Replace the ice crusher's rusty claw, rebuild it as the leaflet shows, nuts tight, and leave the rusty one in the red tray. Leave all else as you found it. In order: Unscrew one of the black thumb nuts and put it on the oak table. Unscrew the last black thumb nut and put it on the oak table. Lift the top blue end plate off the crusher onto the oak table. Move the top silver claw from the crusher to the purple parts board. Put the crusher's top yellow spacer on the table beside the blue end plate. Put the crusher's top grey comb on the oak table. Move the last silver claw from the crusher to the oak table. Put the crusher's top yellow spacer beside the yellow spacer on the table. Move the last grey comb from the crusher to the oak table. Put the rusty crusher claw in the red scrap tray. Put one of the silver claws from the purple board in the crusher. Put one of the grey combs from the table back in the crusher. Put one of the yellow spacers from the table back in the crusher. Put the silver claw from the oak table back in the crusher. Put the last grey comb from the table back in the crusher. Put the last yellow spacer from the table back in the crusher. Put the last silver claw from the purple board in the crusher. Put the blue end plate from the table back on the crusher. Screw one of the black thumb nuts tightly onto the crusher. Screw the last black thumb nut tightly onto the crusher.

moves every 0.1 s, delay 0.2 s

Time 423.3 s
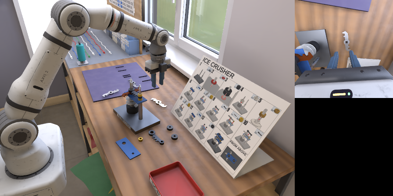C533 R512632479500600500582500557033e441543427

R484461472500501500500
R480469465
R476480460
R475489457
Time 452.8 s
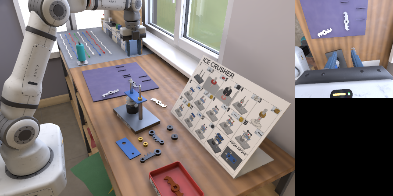C533 R483606506500600499592500540043e425537432

R491522536
R493527525
R496530516501501500500
R498531508
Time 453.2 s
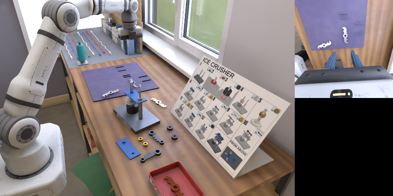C533 R479613524500600499592500540043e427546445

R499530503
R499527501
R500526501
R500527500
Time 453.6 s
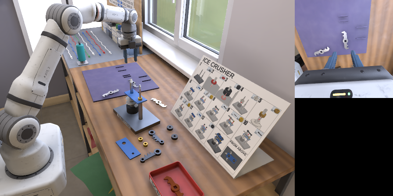C533 R478627527500600500592500539043e428550449

R500527500
R500527500
R500527500
R500527500
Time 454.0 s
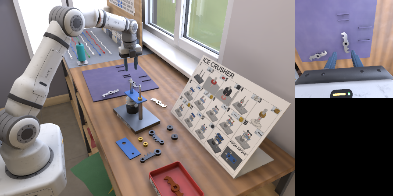C533 R478638527500600500592500539043e429552451

R500526500
R500522500
R500517500
R500509500
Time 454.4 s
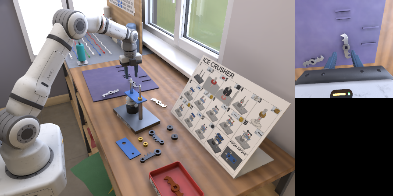C533 R478650527500600500592500539043e431555454

hold
hold
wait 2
R502502502
R504505505500501500500
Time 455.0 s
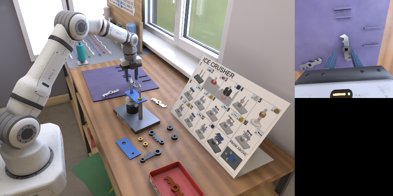C533 R478654527500600500592500539043e432557455

R504510505
R503513503
R501512501
R500509501
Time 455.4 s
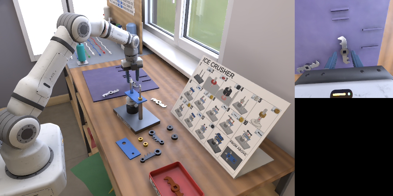C533 R479657529500600500593500538043e433559457

R500505500
hold
hold
R500500500500500500460
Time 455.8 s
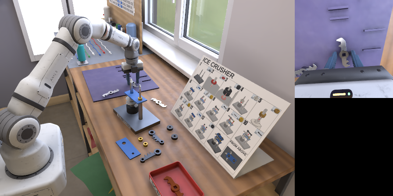C533 R479660529500600500593500538043e434561458

R500500500500500500460
R500500500500500500460
R499499500500500500460
hold
hold
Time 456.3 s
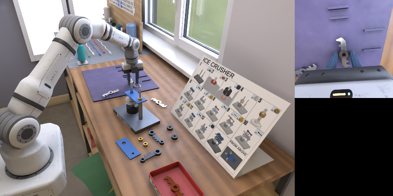C533 R479660529500600500593500538032e434561458

R500498500
R500493500
R500487500
R500484499
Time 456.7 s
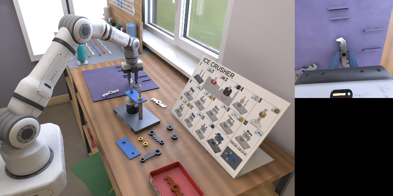C533 R479660529500600500593500538027e434561458

R500484499
R500490500
R500496500
hold
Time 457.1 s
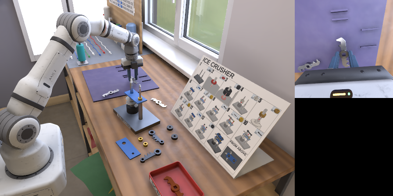C533 R479653529500600500593500538027e433559456

hold
R500494495500508500500
R500488489500516500500
R501479479500519500500
R502472472500520501500
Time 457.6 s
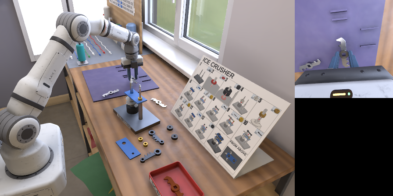C533 R479652529500600500594500534027e432558455

R501468468500520501500
R501467467500519500500
R501467466499519500500
R501467466499519500500
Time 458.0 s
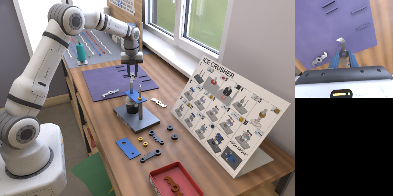C533 R480641518500600500600500504027e430548446

R502467467500519500500
R501467466500519501500
R501469465500519501500
R502471464499519500500
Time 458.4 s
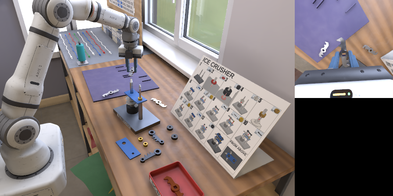C533 R481627503500600500597500476027e425538433

R502474461499519500500
R502478458500519500500
R502483457500519500500
R502487456499519500500
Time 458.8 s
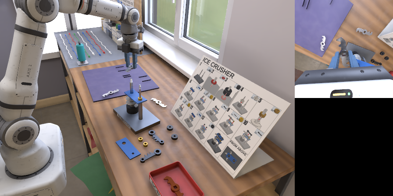C533 R481614487500600500586500449027e419531421

R502492457499519500500
R501497459500518500500
R501504471500513500500
R501509486500507500500
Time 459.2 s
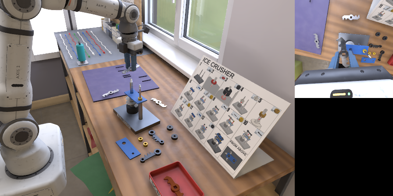C533 R482609468500600500567500426027e413527409

R501507496
hold
hold
hold
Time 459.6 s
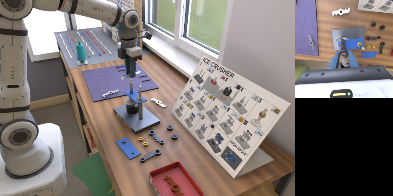C533 R483611460500600500557500418027e411525406

R500500500
hold
R500501500
R500504500500501500500
R500507500
R500508500
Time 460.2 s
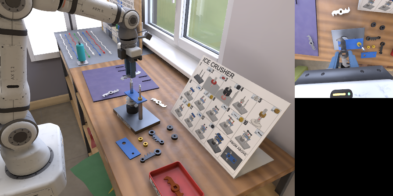C533 R483611460500600500557500418027e411525406

R500508500
R500508500
R500507500
R500507500
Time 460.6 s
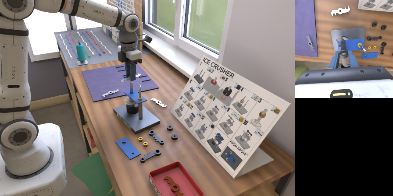C533 R483615460500600500557500418027e411526406

R500509500
R500512500
R500515500
R500518500
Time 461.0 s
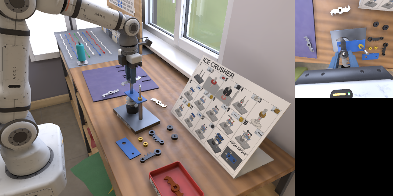C533 R483618460500600500557500418027e412526407

R500519500
R500520500
R500517500
R500512500
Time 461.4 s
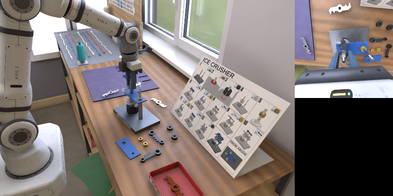C533 R483626460500600500557500418027e415527409

R500507500
hold
hold
R500501500
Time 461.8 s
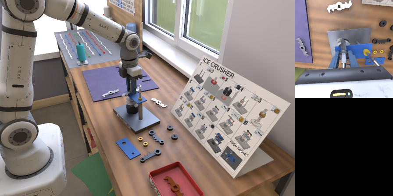C533 R483631460500600500557500418027e417528410

R500500500500500500514
hold
hold
hold
hold
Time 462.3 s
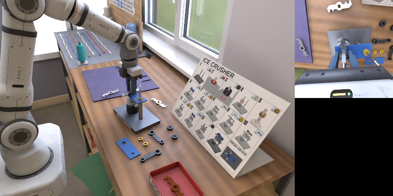C533 R483632460500600500557500418033e417528410

hold
R500498500
R500493500
R500485500
R500474500
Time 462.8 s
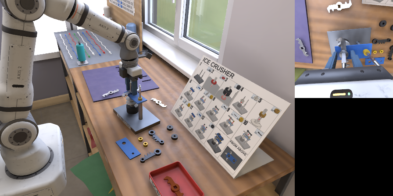C533 R483631460500600500557500418041e417528410

R500466500
R500462499
R500463497500500501497
R504474487500500501507
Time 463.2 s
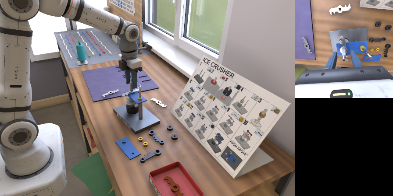C533 R483621460501600500557500418041e413526408

R508486475
R512494461
R514498452
R516502449
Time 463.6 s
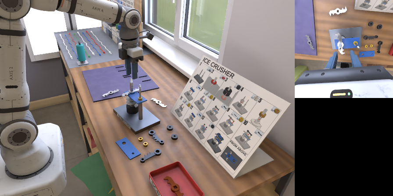C533 R485609454500600501557501418038e410525404

R516506449499500499500
R516512450
R515518451
R514528456
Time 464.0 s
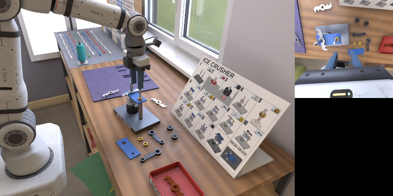C533 R491610433500600501557501418038e408524398

R513535461499500500500
R511541466
R510545470
R508548474
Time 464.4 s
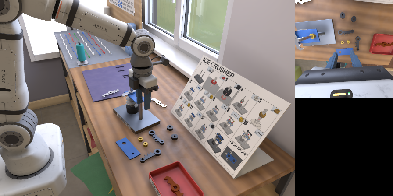C533 R497621414500600501557501418038e413525396

R508548475
R507545477
R506540481
R503530489
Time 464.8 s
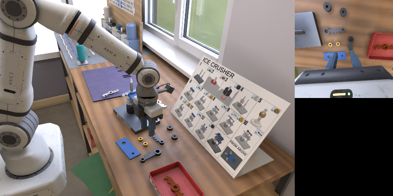C533 R501641401500600501557501418038e425528394

R502519495
R500509499
hold
hold
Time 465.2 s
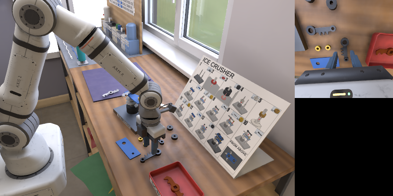C533 R503655396500600500557500418038e434532393

hold
R500507500
R499513500
R500515500
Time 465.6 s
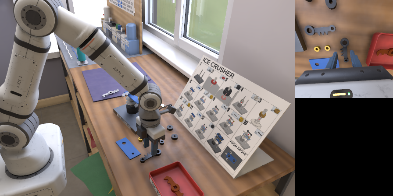C533 R502656396500600500557500418038e434532393

R500512500
R500507500
hold
hold
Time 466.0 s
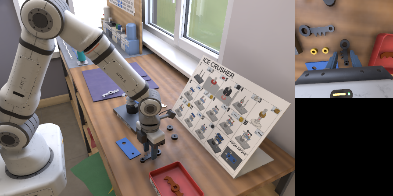C533 R502661396500600500557500418038e438534393

R500500500500500500462
hold
hold
hold
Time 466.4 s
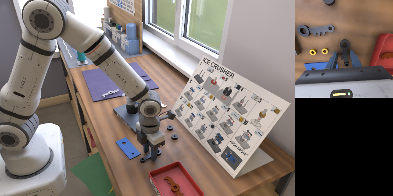C533 R502662396500600500557500418037e439534393

hold
hold
R500498500
R500493500
R500487500
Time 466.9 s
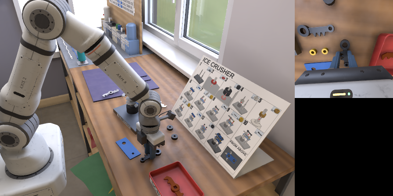C533 R502662396500600500557500418022e439534393

R500484500
R500484500
R499490500
hold
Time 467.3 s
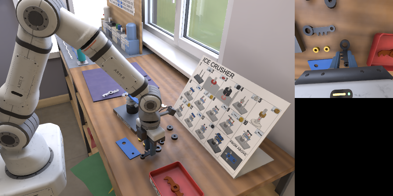C533 R502657396500600500557500418022e436533393

hold
hold
R499493503500492500500
R498486506500484500500
R497477509500481500500
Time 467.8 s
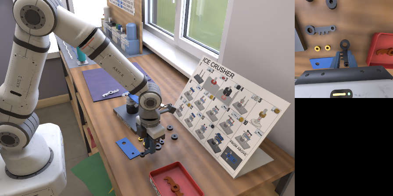C533 R502655396500600500557500418022e434532393

R497470512500482500500
R496467514500482500500
R495466514500481500500
R495467514500481500500
